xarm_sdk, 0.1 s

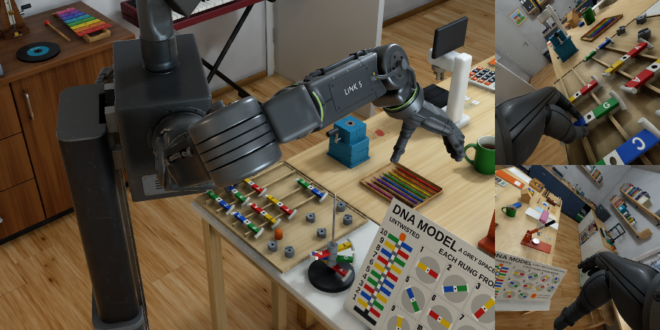R 461 -273 608, 0 0 -100, 100 0 0, 81, tips 13 -10 103, 18 89 104, 3 89 105, -11 90 102, -24 88 86. L 224 451 31, 5 -9 -99, -89 -47 0, 3, tips 12 -26 105, 13 -47 106, 5 -37 59, -8 -34 53, -17 -33 48. Base. Camera 28 -1148 1266, 12 80 -58, 98 -18 -4
right.set_servo_cartesian([460.8, -273.4, 607.6, -179.9, 0.0, 90.0])
right.set_gripper_position(850)
right.move_thumb(12.6, -10.3, 103.3)
right.move_index(17.7, 89.0, 104.3)
right.move_middle(3.3, 89.5, 105.3)
right.move_ring(-10.5, 89.9, 102.2)
right.move_little(-23.7, 87.8, 85.8)
left.set_servo_cartesian([224.2, 451.2, 31.3, -180.0, -6.1, -62.3])
left.set_gripper_position(36)
left.move_thumb(12.1, -26.0, 104.6)
left.move_index(13.4, -47.5, 105.6)
left.move_middle(5.3, -36.5, 59.4)
left.move_ring(-8.3, -33.9, 53.2)
left.move_little(-17.4, -32.8, 48.0)
base.move(0.0, 0.0, 0.0)

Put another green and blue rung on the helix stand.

right.set_servo_cartesian([460.7, -273.5, 607.7, -179.9, 0.0, 90.0])
left.set_servo_cartesian([229.9, 441.1, 68.7, -180.0, -6.1, -66.0])
left.set_gripper_position(0)
left.move_thumb(14.2, -38.0, 100.6)
left.move_index(15.5, -34.9, 100.6)
left.move_middle(5.3, -36.6, 56.7)
left.move_ring(-8.3, -33.9, 51.2)
left.move_little(-17.4, -32.9, 46.0)
base.move(0.0, -0.1, 0.0)
